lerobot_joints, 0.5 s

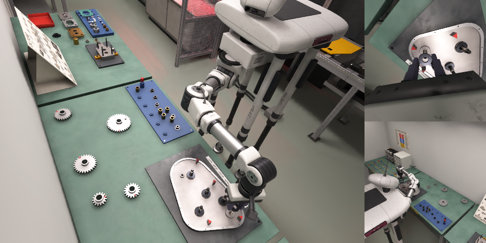R joints -21 103 -90 70 -79 95 -154, 588 514 80, 2 -1 -100, 90 -43 2, 32. Torso joints 574. Base. Camera 1008 650 832, -44 -53 -72, -84 53 13
{"j1.pos": -20.6, "j2.pos": 102.9, "j3.pos": -89.7, "j4.pos": 69.8, "j5.pos": -78.9, "j6.pos": 95.1, "j7.pos": -153.7, "grip.pos": 29, "t1.pos": 573.8, "forward.pos": 0.0, "left.pos": 0.0, "turn_left.pos": 0.0}

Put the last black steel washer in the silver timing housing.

{"j1.pos": -19.7, "j2.pos": 101.1, "j3.pos": -90.2, "j4.pos": 71.0, "j5.pos": -79.5, "j6.pos": 93.4, "j7.pos": -153.6, "grip.pos": 0, "t1.pos": 573.8, "forward.pos": -0.1, "left.pos": -0.2, "turn_left.pos": 0.0}
